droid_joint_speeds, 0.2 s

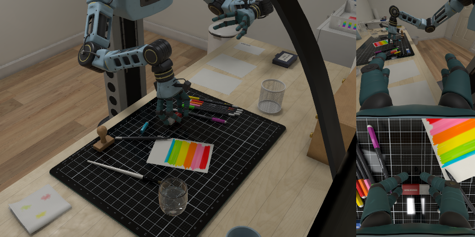R joints 24 42 -3 94 -138 95 -85, 543 -409 40, 34 1 -94, 1 -100 0, 21, tips 19 -22 128, 19 16 127, -19 36 131, -19 -36 131. L joints 30 31 -23 94 116 -85 19, 439 55 159, -24 -95 -20, -97 26 -4, 112, tips 19 66 131, 19 -66 131, -19 -66 131, -19 66 131. Torso joints 587. Camera 1101 -1154 746, -47 64 -61, 80 60 1

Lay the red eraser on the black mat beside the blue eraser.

[-0.39, 0.28, 0.14, 0.76, 0.30, 0.22, 0.46, 0.57, 0.000, -0.070, 0.019, 0.000, 0.114, 0.033, 0.000, 0.111, 0.030, 0.000, -0.108, 0.029, 0.00, 0.00, 0.00, 0.01, 0.00, 0.00, 0.00, 0.00, 0.000, 0.000, 0.000, 0.000, 0.000, 0.000, 0.000, 0.000, 0.000, 0.000, 0.000, 0.000, 0.001]
